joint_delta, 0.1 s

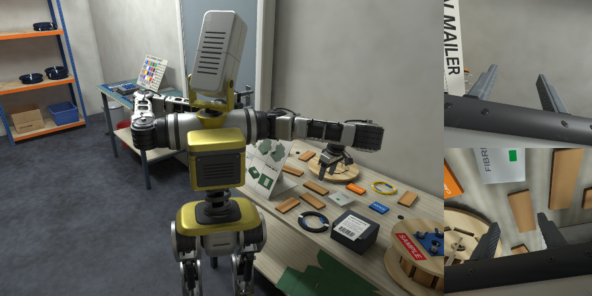R joints 83 133 -108 123 88 -61 -41, 150 -495 891, 14 8 -99, -49 87 0, 61. L joints 94 10 -97 117 -6 -47 7, 388 -206 1170, 50 -87 0, -4 -2 100, 63. Torso joints 437. Base. Camera -932 86 1620, 88 -11 -46, -13 -99 -2

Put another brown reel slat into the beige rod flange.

R502501483497496515492500 L525498478492485505460500 B500500500
